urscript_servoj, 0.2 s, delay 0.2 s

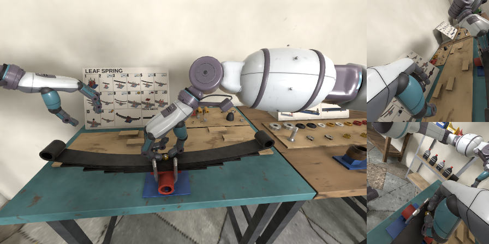R joints 137 42 -93 115 126 -58 -43, 574 28 95, -3 7 -100, -31 95 7, 6, tips 24 39 134, 26 76 135, 9 55 93. L joints -23 105 70 110 116 -46 -20, 718 298 169, 17 -20 -97, -63 73 -26, 57, tips 21 -19 153, 30 -97 155, 6 -96 155. Torso joints 274. Base. Head -4 31. Camera 269 -6 396, 85 -6 -52, -7 -100 0
servoj([2.3903, 0.7280, -1.6205, 2.0089, 2.1938, -1.0101, -0.7477]) # right
rq_move(243) # right
set_thumb([0.024, 0.039, 0.134]) # right
set_index([0.026, 0.076, 0.135]) # right
set_middle([0.009, 0.055, 0.093]) # right
servoj([-0.4065, 1.8413, 1.2222, 1.9273, 2.0295, -0.7991, -0.3482]) # left
rq_move(133) # left
set_thumb([0.021, -0.019, 0.153]) # left
set_index([0.030, -0.097, 0.155]) # left
set_middle([0.006, -0.096, 0.155]) # left
set_torso([0.274])
set_base([0.000, 0.000, 0.0000])
set_head([-0.0695, 0.5418])

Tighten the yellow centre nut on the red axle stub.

rq_move(255) # right
set_thumb([0.025, 0.050, 0.129]) # right
set_index([0.029, 0.064, 0.130]) # right
set_middle([0.009, 0.054, 0.089]) # right
rq_move(134) # left
set_base([0.000, 0.000, -0.0001])
